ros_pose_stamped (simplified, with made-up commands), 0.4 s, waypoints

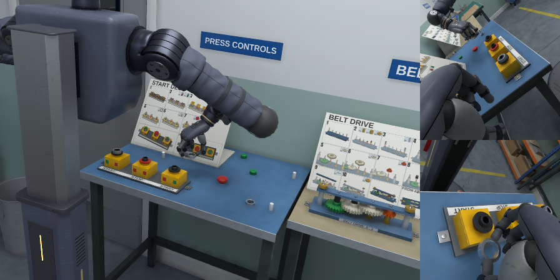R 369 -194 97, 0 0 -100, -67 74 0, 16, tips 16 25 107, 17 67 108, 7 45 63, -10 43 56, -22 42 51. L 398 359 171, -5 -26 -97, 16 95 -26, 19, tips 15 -23 125, 15 -70 125, 6 -43 74, -10 -41 66, -22 -39 59. Camera -843 -676 700, 88 30 -38, 36 -93 8
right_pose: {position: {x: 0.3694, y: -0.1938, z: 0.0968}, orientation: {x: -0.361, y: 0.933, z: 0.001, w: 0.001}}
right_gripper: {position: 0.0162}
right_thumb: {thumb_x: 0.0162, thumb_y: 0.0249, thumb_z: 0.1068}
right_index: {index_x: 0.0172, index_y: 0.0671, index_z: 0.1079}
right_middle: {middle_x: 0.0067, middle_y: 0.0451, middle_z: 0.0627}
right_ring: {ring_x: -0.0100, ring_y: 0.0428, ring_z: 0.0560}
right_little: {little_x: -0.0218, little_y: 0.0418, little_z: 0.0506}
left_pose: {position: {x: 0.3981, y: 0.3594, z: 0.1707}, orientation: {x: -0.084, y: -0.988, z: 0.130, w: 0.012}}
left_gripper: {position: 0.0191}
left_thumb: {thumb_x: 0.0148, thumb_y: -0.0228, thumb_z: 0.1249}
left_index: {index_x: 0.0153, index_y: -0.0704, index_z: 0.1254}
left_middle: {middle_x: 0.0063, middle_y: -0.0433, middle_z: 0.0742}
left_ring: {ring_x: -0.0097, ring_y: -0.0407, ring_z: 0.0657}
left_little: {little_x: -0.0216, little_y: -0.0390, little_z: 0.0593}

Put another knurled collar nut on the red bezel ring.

right_pose: {position: {x: 0.3568, y: -0.1485, z: 0.0959}, orientation: {x: -0.548, y: 0.837, z: -0.002, w: 0.002}}
right_gripper: {position: 0.0013}
right_thumb: {thumb_x: 0.0162, thumb_y: 0.0338, thumb_z: 0.1028}
right_index: {index_x: 0.0194, index_y: 0.0569, index_z: 0.1042}
right_middle: {middle_x: 0.0067, middle_y: 0.0451, middle_z: 0.0626}
right_ring: {ring_x: -0.0101, ring_y: 0.0431, ring_z: 0.0560}
right_little: {little_x: -0.0214, little_y: 0.0419, little_z: 0.0505}
left_pose: {position: {x: 0.3981, y: 0.3593, z: 0.1708}, orientation: {x: -0.084, y: -0.988, z: 0.130, w: 0.012}}
left_gripper: {position: 0.0184}
left_thumb: {thumb_x: 0.0149, thumb_y: -0.0229, thumb_z: 0.1250}
left_index: {index_x: 0.0152, index_y: -0.0698, index_z: 0.1254}
left_middle: {middle_x: 0.0062, middle_y: -0.0434, middle_z: 0.0744}
left_ring: {ring_x: -0.0097, ring_y: -0.0405, ring_z: 0.0651}
left_little: {little_x: -0.0213, little_y: -0.0392, little_z: 0.0586}
